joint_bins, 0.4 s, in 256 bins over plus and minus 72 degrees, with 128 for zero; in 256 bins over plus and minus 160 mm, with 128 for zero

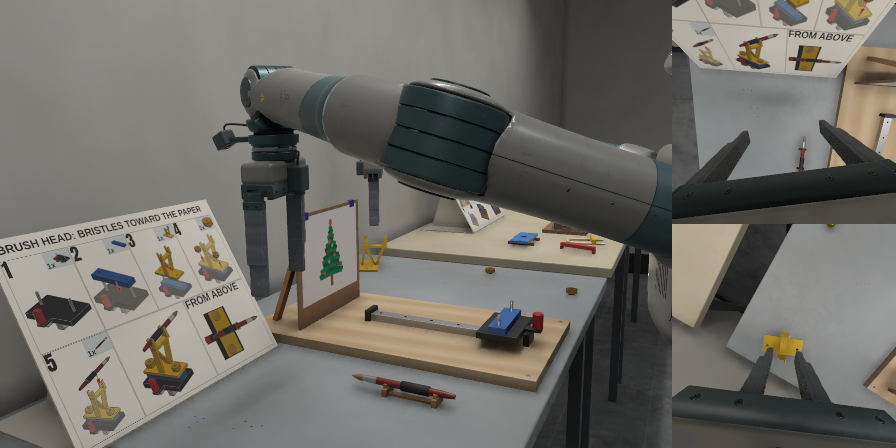R joints 110 44 -111 49 -75 94 -8, 726 -528 931, 0 0 -100, -20 98 0, 40. L joints 112 37 -98 81 107 -99 44, 673 263 988, 0 0 -100, 0 -100 0, 128. Torso joints 541. Base. Camera 335 1059 1214, 30 -94 -18, -95 -30 -3

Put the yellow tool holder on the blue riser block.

121 131 129 134 127 120 131 79 128 128 128 128 128 128 128 255 128 128 128 128
